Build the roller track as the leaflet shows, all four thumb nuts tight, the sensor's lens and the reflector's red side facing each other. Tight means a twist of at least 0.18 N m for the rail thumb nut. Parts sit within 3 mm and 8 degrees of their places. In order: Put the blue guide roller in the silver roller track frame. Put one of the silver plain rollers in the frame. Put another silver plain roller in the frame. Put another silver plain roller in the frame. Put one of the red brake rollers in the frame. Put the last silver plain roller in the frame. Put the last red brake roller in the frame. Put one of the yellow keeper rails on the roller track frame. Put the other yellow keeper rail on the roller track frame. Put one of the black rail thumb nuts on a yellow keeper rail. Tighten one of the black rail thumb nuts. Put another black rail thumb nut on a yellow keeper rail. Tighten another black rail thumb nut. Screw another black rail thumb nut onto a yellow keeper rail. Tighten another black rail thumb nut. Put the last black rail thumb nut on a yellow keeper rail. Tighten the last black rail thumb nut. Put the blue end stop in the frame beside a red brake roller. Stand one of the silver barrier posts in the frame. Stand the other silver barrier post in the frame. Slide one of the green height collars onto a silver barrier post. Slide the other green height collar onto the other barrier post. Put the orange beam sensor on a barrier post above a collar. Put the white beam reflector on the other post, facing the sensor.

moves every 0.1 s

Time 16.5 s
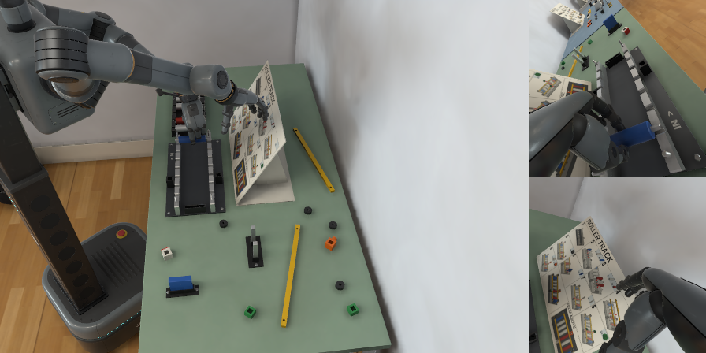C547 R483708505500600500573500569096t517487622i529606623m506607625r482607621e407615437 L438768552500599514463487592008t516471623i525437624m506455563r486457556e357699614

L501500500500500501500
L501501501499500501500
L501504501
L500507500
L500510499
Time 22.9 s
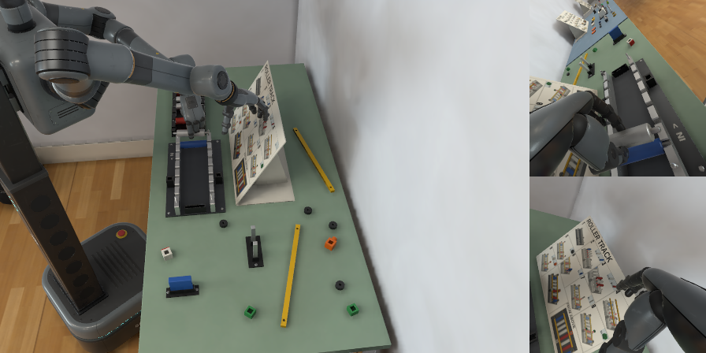C547 R483709505500600500573500569096t517487622i529606623m506607625r482607621e407615437 L439760547499599512463489592009t515471623i525438624m506455563r486457556e359696614

L504522481
L501520493
L500513499t505482495
L500506501
hold
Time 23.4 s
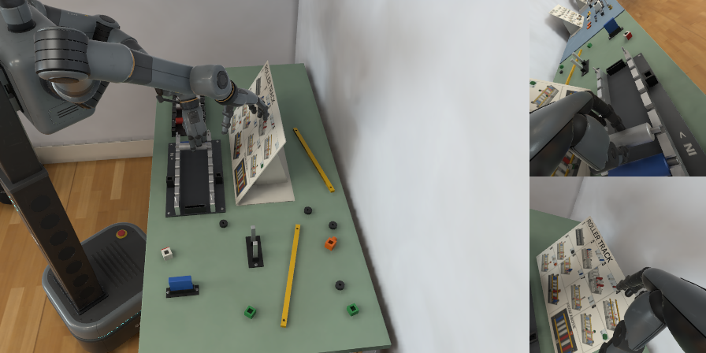C547 R483708505500600500573500569096t517487622i529606623m506607625r482607621e407615437 L440768542499599513463487592009t516471623i525437624m506455563r486457556e362700609

hold
L500501500500497499500
L500502501500494499500
L499502501500496499500
L499501500
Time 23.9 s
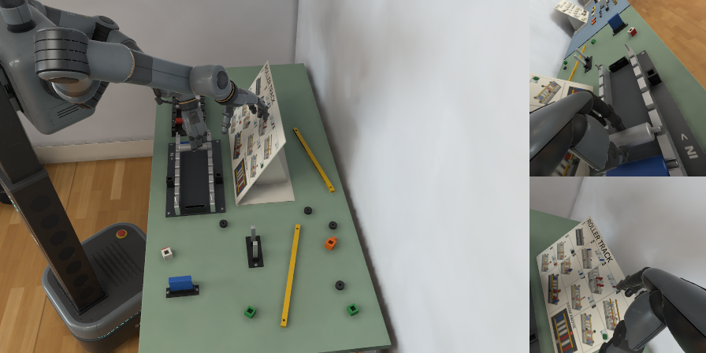C547 R483709505500600500573500569096t517487622i529606623m506607625r482607621e407615437 L440769542500599513458488590009t516471623i525437624m506455563r486457556e361701610

L500503500
L500506500
L500509500
L500511500
L500510500
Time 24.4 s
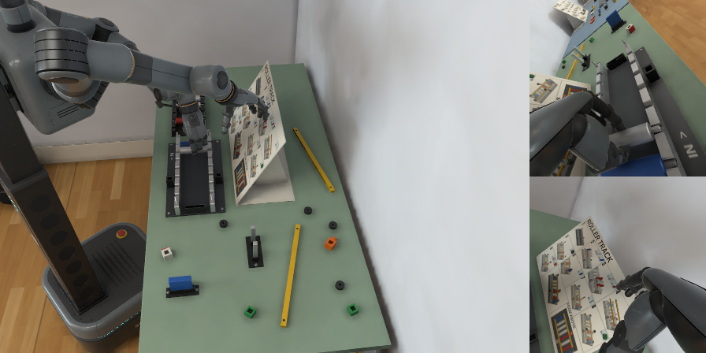C547 R483709505500600500573500569096t517487622i529606623m506607625r482607621e407615437 L440773542500599513458488590009t516471623i525437624m506455563r486457556e361702608

L499507500
L500504500
L500501500t506482495
hold
hold
R500499501
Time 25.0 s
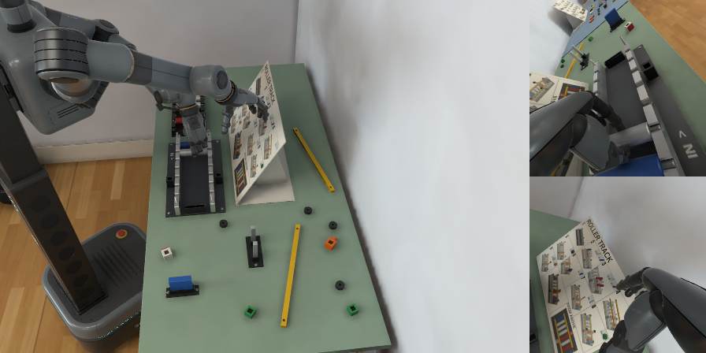C547 R483708505500600500573500569096t517487622i529606623m506607625r482607621e407615437 L440774542500599513458488590009t516472623i525438624m506455563r486457556e361703608

R499499502
hold
R499500501
hold
hold
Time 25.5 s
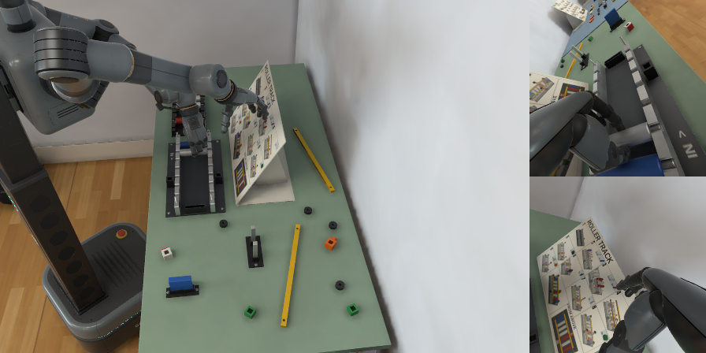C547 R483708505500600500573500569096t517487622i529606623m506607625r482607621e407615437 L440774542500599513459488590009t516472623i525437624m506455563r486457556e361703608

Lt504486497i499513496
Lt501495499i499505499
Lt500501500i500499500
Lt500501500i500499500
Lt500501500
hold
L500499500
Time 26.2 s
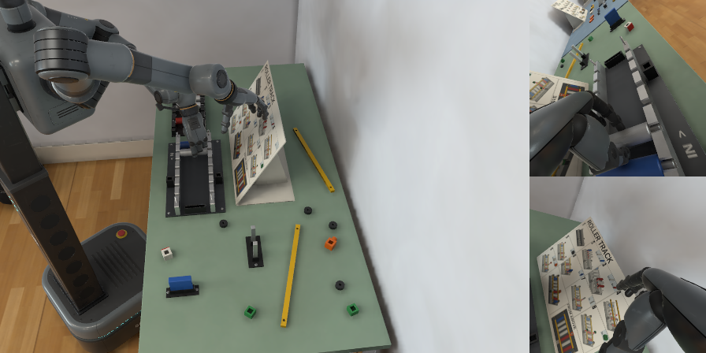C547 R483708505500600500573500569096t517487622i529606623m506607625r482607621e407615437 L440774542500599513458488590011t516473623i525435625m506455563r486457556e361703608

L500494500t501501500
L500486501
L500475500
L500467500i500500499m500500501
L500468500i500498500m500501505r500501504
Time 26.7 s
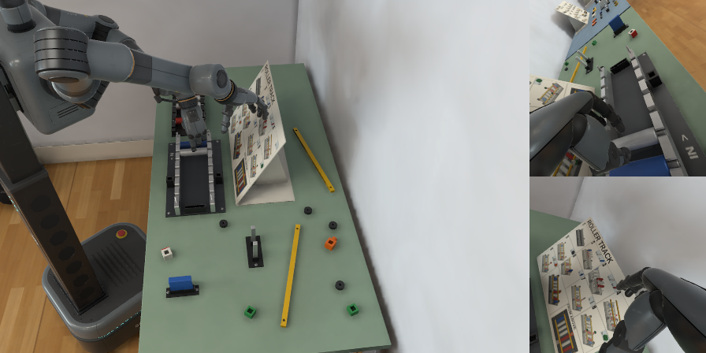C547 R483708505500600500573500569096t517487622i529606623m506607625r482607621e407615437 L440765542500599513458488590012t517474623i525436624m506455563r486457556e361700611

L499474500m500500506r500501505e504486507
L499482500i500498501m500500506r500501505e503489505
L500489500m500500506r500501505
Li500499500m500501505r500501505
L500499500m500501504r500501504
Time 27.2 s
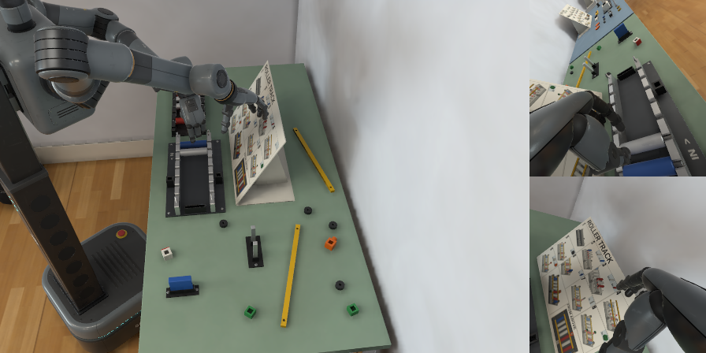C547 R483708505500600500573500569096t517487622i529606623m506607625r482607621e407615437 L439756542500599513458488590013t517474623i525433625m506456573r487459564e362695613

Lr500501503
hold
B501500500
B509500500
B524500500
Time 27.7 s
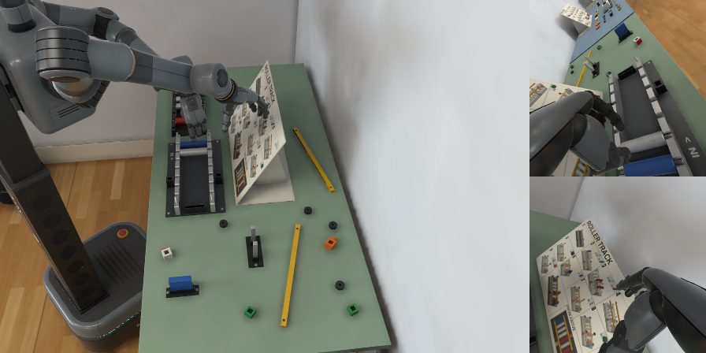C547 R483708506500600500572500569096t517487622i529606623m506607625r482607621e408615438 L440756543500599514458488590013t517474623i525433625m506457574r487460567e362695614

B539500499
B549500498
B551500498
B546500498
L498498498 B535500499
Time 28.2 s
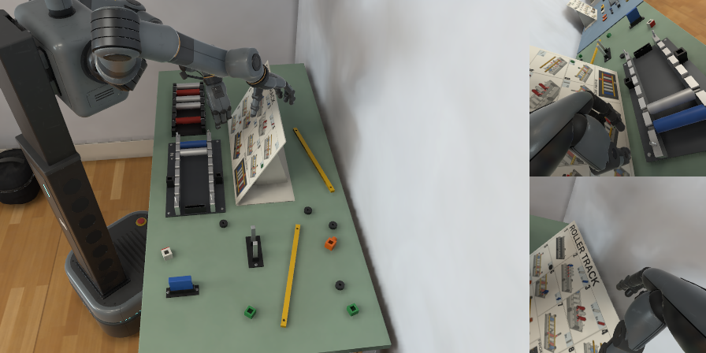C547 R504709526499600500572501569096t517487622i529606623m506607625r482607621e426615455 L460757562499599513458488590013t517474623i525433625m506457574r487460567e380695630

B519500499
hold
hold
hold
hold
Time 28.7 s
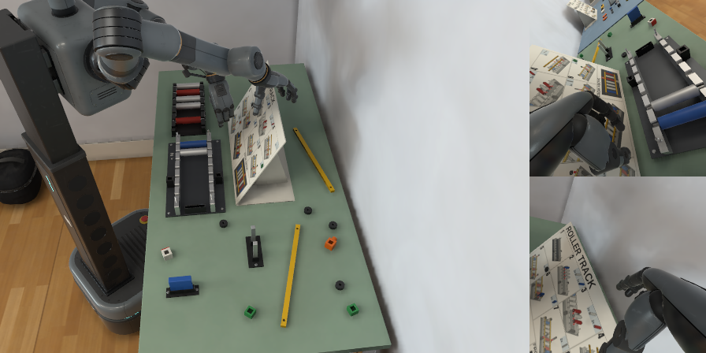C547 R504708525500600500573500569096t517487622i529606623m506607625r482607621e429615458 L461756562500599513459488590013t517474623i525433625m506457574r487460567e384695634

hold
hold
hold
hold
hold
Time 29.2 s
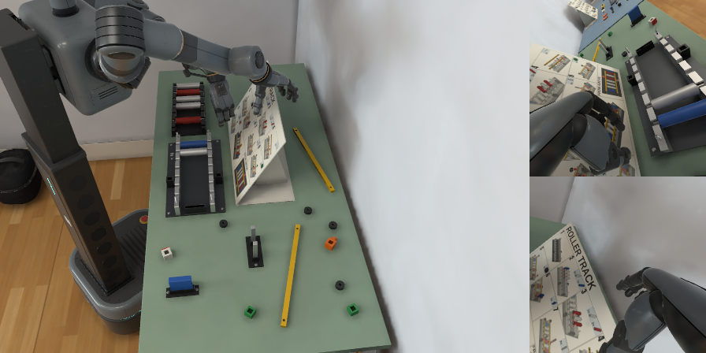C547 R504708526500600500572500569096t517487622i529606623m506607625r482607621e429615458 L461756563500599513458488590013t517474623i525433625m506457574r487460567e383695634

L499500502
L495502508
L489504516499500500500
L478507530497501500500
L470509541496501500500
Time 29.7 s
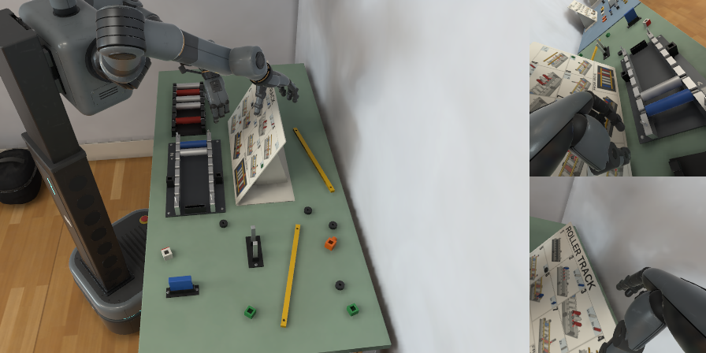C547 R505708526500600500572500569096t517487622i529606623m506607625r482607621e429615458 L455758572500599511459490591013t517474623i525433625m506457574r487460567e377696639

L466510547496501500500
L466510547496502500500
L466511547497502500500
L466511546497501500500e457491518
L467511545497501500500
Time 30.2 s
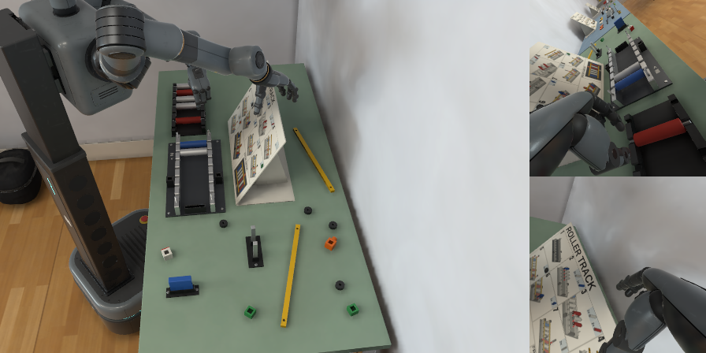C547 R505708526500600500572500569096t517487622i529606623m506607625r482607621e429615458 L436764598502600504461497592013t517474623i525433625m506457574r487460567e352694652

L469510543496501501500
L474509536497501501500
L480509528498501500500
L489510515
L497510505
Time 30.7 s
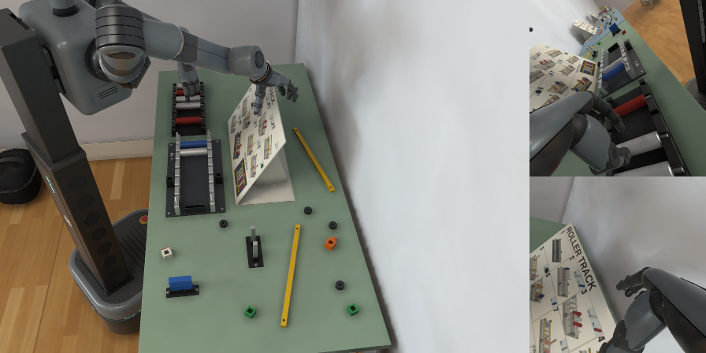C547 R504708526500600500572500569096t517487622i529606623m506607625r482607621e429615458 L426769612502600500462501593013t517474623i525433625m506457574r487460567e337692655

L501506500500500501500
hold
hold
hold
hold
hold
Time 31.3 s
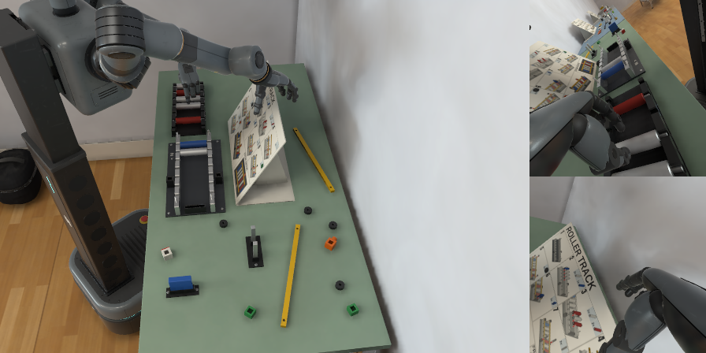C547 R504708526500600500572500569096t517487622i529606623m506607625r482607621e429615458 L426770612501600500462501593013t517474623i525433625m506457574r487460567e338693655

L500500501
hold
hold
L499500500
hold
L500501500
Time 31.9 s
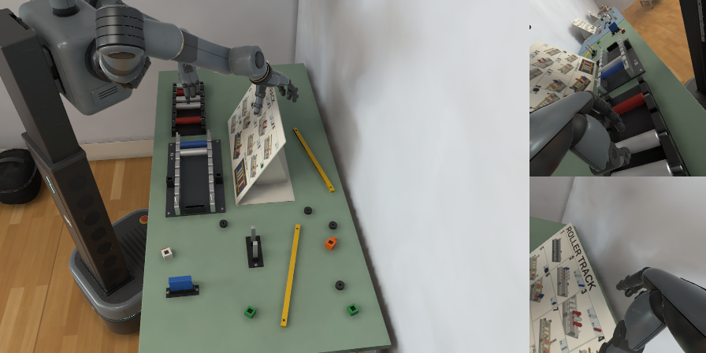C547 R505708526500600500572500569096t517487622i529606623m506607625r482607621e429615458 L426770612501600500462501593013t517474623i525433625m506457574r487460567e338693655

L500506500
L499511500
L499515500
L500517499
L500514499
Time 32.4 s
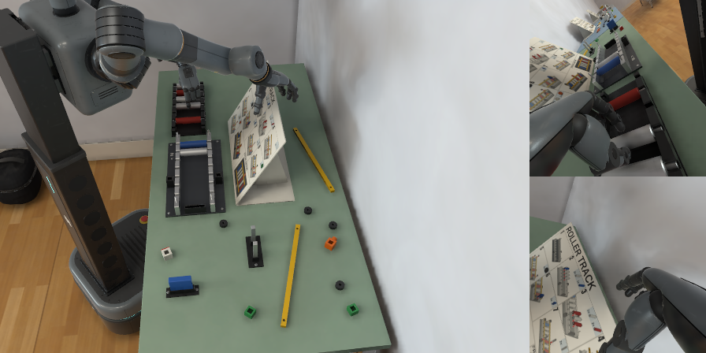C547 R505708526500600500572500569096t517487622i529606623m506607625r482607621e429615458 L426777612501600500462501593013t517474623i525433625m506457574r487460567e339696653

L500509500
hold
L500501500
Lt500499500i500502500
Lt500496500i500504500
hold
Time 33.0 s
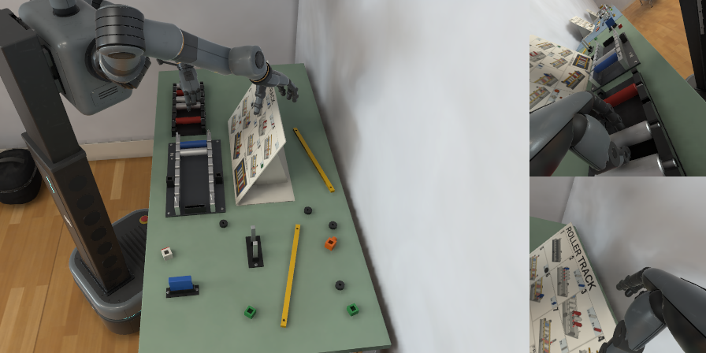C547 R505708526500600500572500569096t517487622i529606623m506607625r482607621e429615458 L426779612501600500462501593010t517473623i525434625m506457574r487460567e339697653

Li500499500
Lt501495499i500506498r500500499
Lt501488497i499513496m500500497r500500497
Lt502483494i498519493
Lt502483495m500500497r500500497
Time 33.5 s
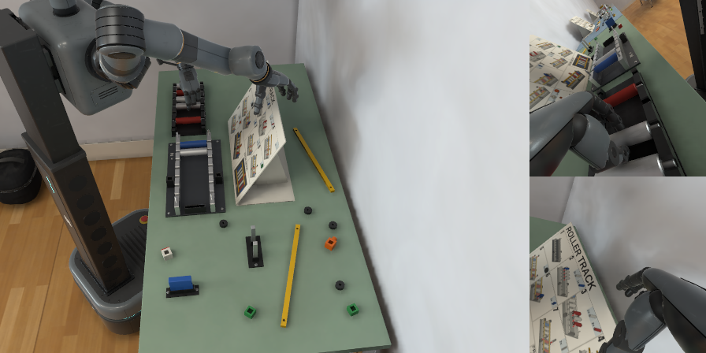C547 R505708526500600500572500569096t517487622i529606623m506607625r482607621e429615458 L426779612501600500462501593008t516470623i525436624m506456572r487460564e339697653

Lt503483495i499518494m500500497r500500497
Lm500500497
Lt503483495m500500497r500500497
L500498500m500500497r500500497
L500489500
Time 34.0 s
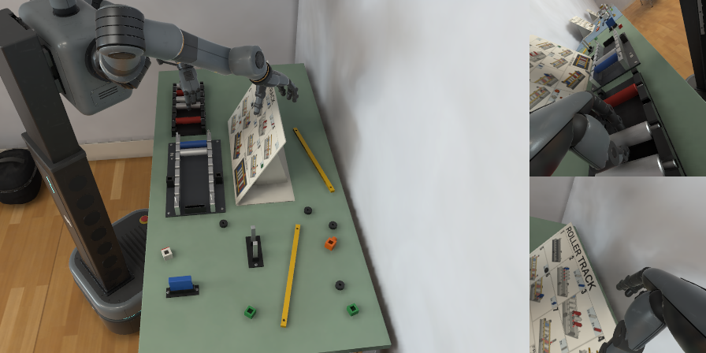C547 R505708526500600500572500569096t517487622i529606623m506607625r482607621e429615458 L426778612501600500462501593008t516471623i525437625m506456568r487460560e339697653

L500477498m500500497r500499497e498487506
L502463489e499481508
L504455477501501500500
L508463460502501500500m500499498r500499499
L510477445503500501500
